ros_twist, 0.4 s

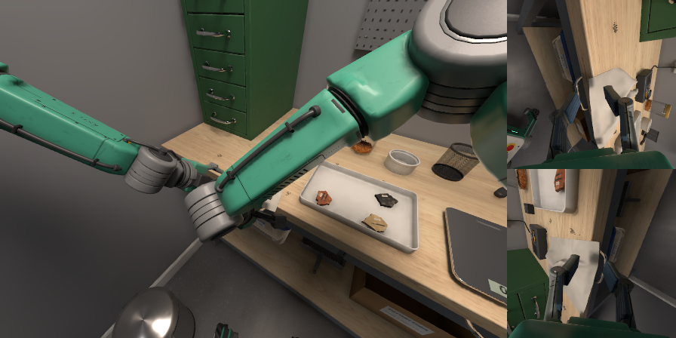R 424 31 28, 64 -32 -70, -59 38 -71, 41. L 501 182 28, 63 -32 -71, 65 -27 71, 41. Base. Head 8 42. Camera 126 18 421, 74 10 -67, 13 -99 0

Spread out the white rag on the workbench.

right_twist: {linear: {x: -0.009, y: -0.004, z: -0.002}, angular: {x: -0.13, y: -0.14, z: 0.04}}
right_gripper: {position: 0.046}
left_twist: {linear: {x: -0.009, y: -0.002, z: -0.004}, angular: {x: -0.04, y: -0.18, z: -0.04}}
left_gripper: {position: 0.046}
cmd_vel: {linear: {x: 0.000, y: -0.002}, angular: {z: 0.001}}
head: {pan: 0.00, tilt: 0.00}
